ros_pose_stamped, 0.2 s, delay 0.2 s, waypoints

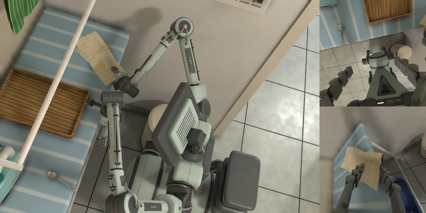R 469 -337 882, 38 -62 -69, -57 43 -70, 50. L 407 30 1081, 0 0 -100, 0 -100 0, 116. Camera 305 618 2393, -4 -49 -87, -96 -23 18
right_pose: {position: {x: 0.4690, y: -0.3373, z: 0.8820}, orientation: {x: -0.361, y: 0.845, z: -0.391, w: 0.056}}
right_gripper: {position: 0.0505}
left_pose: {position: {x: 0.4066, y: 0.0301, z: 1.0813}, orientation: {x: 1.000, y: 0.001, z: 0.000, w: 0.001}}
left_gripper: {position: 0.1160}

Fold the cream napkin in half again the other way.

right_pose: {position: {x: 0.4693, y: -0.3371, z: 0.8816}, orientation: {x: -0.364, y: 0.843, z: -0.391, w: 0.057}}
right_gripper: {position: 0.0090}
left_pose: {position: {x: 0.4066, y: 0.0302, z: 1.0812}, orientation: {x: 1.000, y: 0.001, z: 0.000, w: 0.001}}
